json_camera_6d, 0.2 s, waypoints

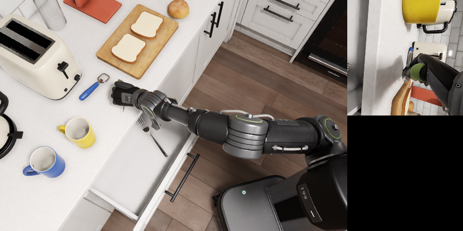R -174 -80 1051, -7 -36 93, -100 3 -6, 0, tips 17 56 109, 19 66 113, 6 51 67, -12 46 60, -25 44 55. Camera 1108, 2 -40 -92
{"arm": {"position": [-0.174, -0.080, 1.051], "rotation": [0.006, 0.933, 0.360, -0.998, 0.030, -0.062], "gripper": 0.000, "thumb": [0.017, 0.056, 0.109], "index": [0.019, 0.066, 0.113], "middle": [0.006, 0.051, 0.067], "ring": [-0.012, 0.046, 0.060], "little": [-0.025, 0.044, 0.055]}}

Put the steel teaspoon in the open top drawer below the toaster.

{"arm": {"position": [-0.173, -0.103, 0.997], "rotation": [0.006, 0.933, 0.359, -0.998, 0.030, -0.062], "gripper": 0.000, "thumb": [0.017, 0.057, 0.109], "index": [0.019, 0.065, 0.113], "middle": [0.006, 0.051, 0.065], "ring": [-0.012, 0.046, 0.058], "little": [-0.025, 0.044, 0.055]}}
